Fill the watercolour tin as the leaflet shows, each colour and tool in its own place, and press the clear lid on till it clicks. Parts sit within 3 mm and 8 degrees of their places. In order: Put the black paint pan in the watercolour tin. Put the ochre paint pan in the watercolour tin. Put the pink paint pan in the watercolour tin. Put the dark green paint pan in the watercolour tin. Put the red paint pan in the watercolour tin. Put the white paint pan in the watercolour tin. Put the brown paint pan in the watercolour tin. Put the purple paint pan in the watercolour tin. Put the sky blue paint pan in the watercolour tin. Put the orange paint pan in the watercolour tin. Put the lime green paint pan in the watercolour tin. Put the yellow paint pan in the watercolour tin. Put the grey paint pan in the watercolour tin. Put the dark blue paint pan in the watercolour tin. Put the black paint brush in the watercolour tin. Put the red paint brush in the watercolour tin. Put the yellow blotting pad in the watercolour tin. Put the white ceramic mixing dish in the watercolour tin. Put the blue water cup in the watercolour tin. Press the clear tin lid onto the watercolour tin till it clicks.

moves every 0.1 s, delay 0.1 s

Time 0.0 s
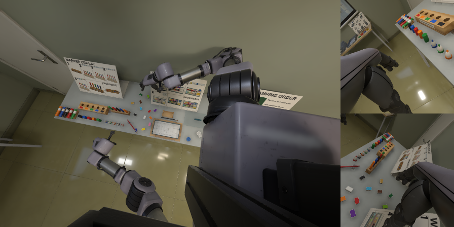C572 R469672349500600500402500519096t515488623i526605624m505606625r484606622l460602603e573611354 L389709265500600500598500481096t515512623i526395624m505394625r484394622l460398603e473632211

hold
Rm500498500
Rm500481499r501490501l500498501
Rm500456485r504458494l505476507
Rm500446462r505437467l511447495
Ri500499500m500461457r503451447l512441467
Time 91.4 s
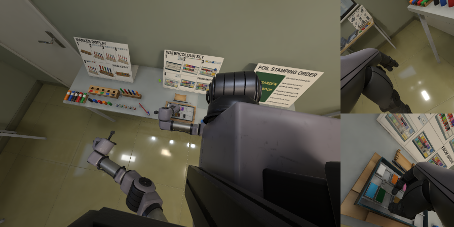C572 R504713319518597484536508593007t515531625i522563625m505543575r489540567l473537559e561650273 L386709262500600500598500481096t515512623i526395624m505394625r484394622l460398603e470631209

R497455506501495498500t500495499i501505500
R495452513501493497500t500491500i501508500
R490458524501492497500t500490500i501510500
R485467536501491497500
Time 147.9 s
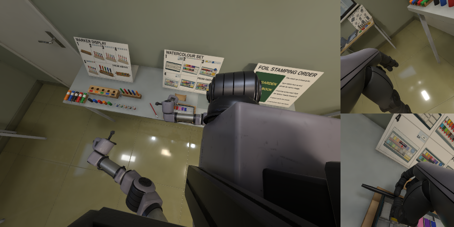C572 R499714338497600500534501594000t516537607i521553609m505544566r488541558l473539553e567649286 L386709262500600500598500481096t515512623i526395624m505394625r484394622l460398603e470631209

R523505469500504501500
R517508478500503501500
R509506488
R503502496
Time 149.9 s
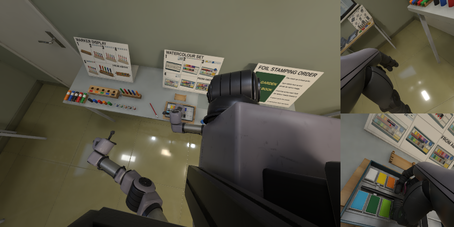C572 R510720324494600501538502592003t516534608i522559609m505544571r489540564l473538558e575645272 L386709262500600500598500481096t515512623i526395624m505394625r484394622l460398603e470631209

Rm500500501r500500501
hold
R500499500500499500500
R497492501500494500500
R492486501500488500500t500498500i500502500
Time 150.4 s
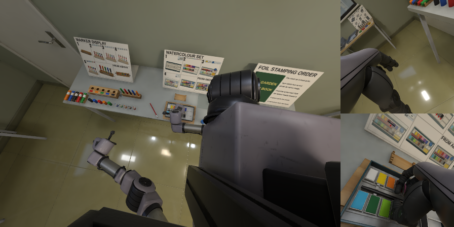C572 R510719324494600501537502593003t515533609i522559609m505544574r489540566l473538559e575645272 L386709262500600500598500481096t515512623i526395624m505394625r484394622l460398603e470631209

R485490502500479499500t500497500i500504500
R479496502501471499500
R476499503501467499500
R476500503500466500500
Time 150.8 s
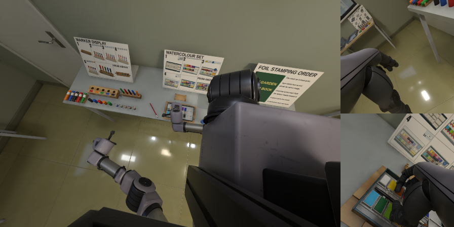C572 R503716325496600499504501600007t515531609i522563609m505544574r489540566l473538559e577644272 L386709262500600500598500481096t515512623i526395624m505394625r484394622l460398603e470631209

R475500503500466500500
R476500502500467500500
R476500502500467500500
R475500503501466500500
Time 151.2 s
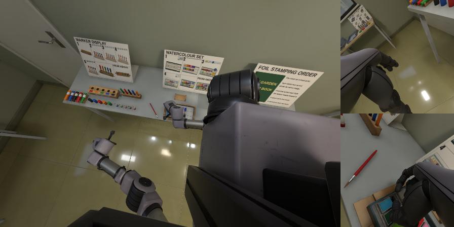C572 R492716326498600498455501589008t515531609i522563609m505544574r489540566l473538559e578644278 L386709262500600500598500481096t515512623i526395624m505394625r484394622l460398603e470631209

R476499503501467500500
R476499502500467500500
R476499502500467500500
R475500503500467500500
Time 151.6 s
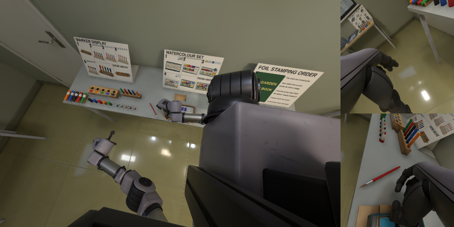C572 R482716327500600499418501557008t515531609i522563609m505544574r489540566l473538559e577645288 L386709262500600500598500481096t515512623i526395624m505394625r484394622l460398603e470631209

R476500503500467500500
R476500503500466501500
R476500502500467500500
R477501502500468500500
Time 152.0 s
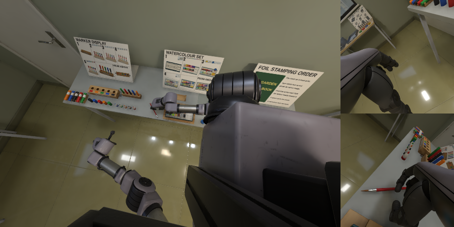C572 R472716328500600500400500510008t515531609i522563609m505544574r489540566l473538559e571646301 L386709262500600500598500481096t515512623i526395624m505394625r484394622l460398603e470631209

R480504502500473500500
R486506502500480500500
R493505500499488500500
hold
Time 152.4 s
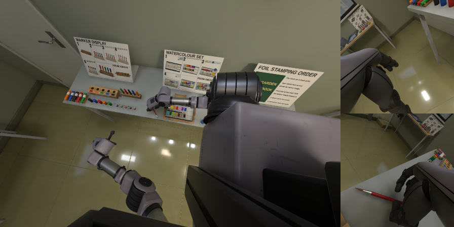C572 R464718329500600501403500474008t515531609i522563609m505544574r489540566l473538559e561646311 L386709262500600500598500481096t515512623i526395624m505394625r484394622l460398603e470631209

hold
hold
R499508500
R498516499
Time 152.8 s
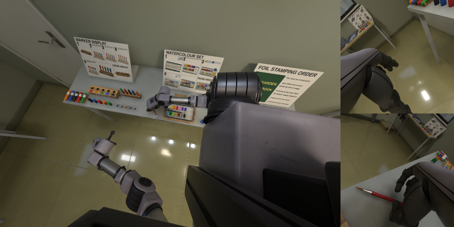C572 R464718329500600500404500473008t515531609i522563609m505544574r489540566l473538559e560646312 L386709262500600500598500481096t515512623i526395624m505394625r484394622l460398603e470631209

R499516499
R500512500
R500507501
R500503500
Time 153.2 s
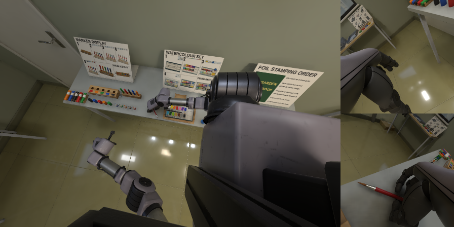C572 R464725329500600500404500473007t515531608i522563609m505544574r489540566l473538559e557648310 L386709262500600500598500481096t515512623i526395624m505394625r484394622l460398603e470631209

R500502499
Rt500503501i500499501
Rt500506501i500496501
Ri500496500
R501502500500500500500t500503500i500495500
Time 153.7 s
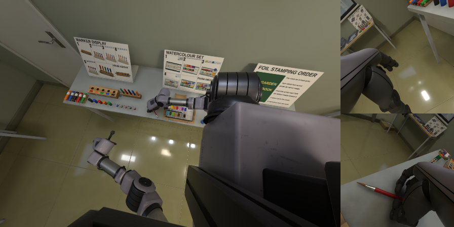C572 R463725328500600500404500473002t516535608i522560610m505544574r489540566l473538559e556648310 L385709262500600500598500481096t515512623i526395624m505394625r484394622l460398603e470631209

Rt500501500i500495500
Rt500501500i500496500
Rt500502500i500496500
Rt500499500i500499500
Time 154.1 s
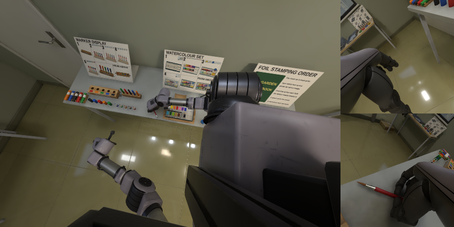C572 R463725329500600500404500473000t516537608i522555609m505544574r489540566l473538559e556648310 L385709262500600500598500481096t515512623i526395624m505394625r484394622l460398603e470631209

Rt500502499i500498499m500500498r500500498l500500498
Ri500498498m500500497r500500497
R502498499t500504499i500497499m500500497r500500497l500500497
R502493499500499500500m500500497r500500497
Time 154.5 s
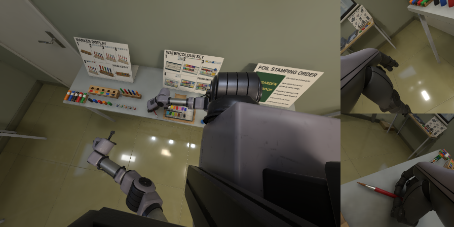C572 R463725329500600500404500473000t516537607i522554609m505544572r489540564l473538558e556648310 L386709262500600500598500481096t515512623i526395624m505394625r484394622l460398603e470631209

R507482500500493500500i500497499m500500497r500500497l500500498
R516474500499487499500i500496498m500500497r500500497l500500498
R533478499499480499500m500500497r500500497l500500498
R547487497498474499500t501503499m500500497r500501498l500501498
